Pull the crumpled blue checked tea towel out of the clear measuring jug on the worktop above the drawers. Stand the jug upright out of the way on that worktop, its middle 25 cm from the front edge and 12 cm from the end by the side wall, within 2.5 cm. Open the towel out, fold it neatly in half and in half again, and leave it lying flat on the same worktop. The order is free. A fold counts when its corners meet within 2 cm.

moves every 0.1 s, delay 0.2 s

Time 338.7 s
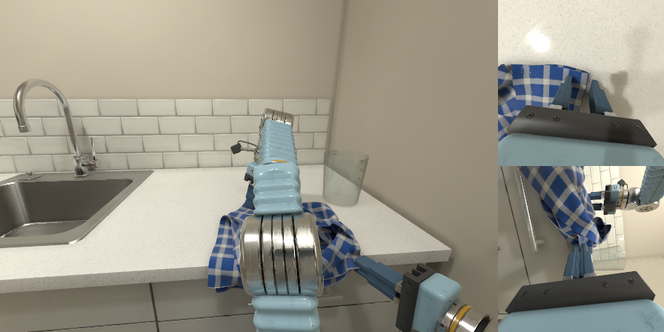C517 R549571329455507589497400506003e584570197 L500569385478597514554501584034e507545304

L499501499
L499501499
L499501499
L499500500500500499466
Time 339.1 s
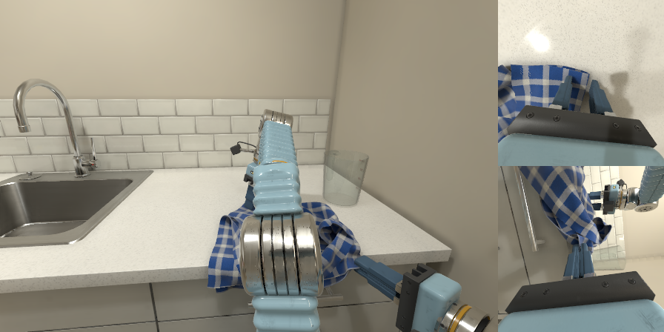C517 R549571329455507589497400506003e584570197 L500570385478597514554501584034e507545304

hold
hold
L499500499
hold
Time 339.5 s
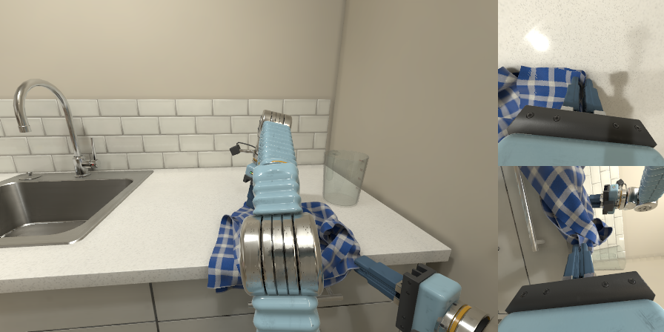C517 R549571329455507589497400506003e584570198 L500570385479597514554500584003e507545304

L499501499
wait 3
L499500501501500501500
L498498502501500502500
L497497505502500503500
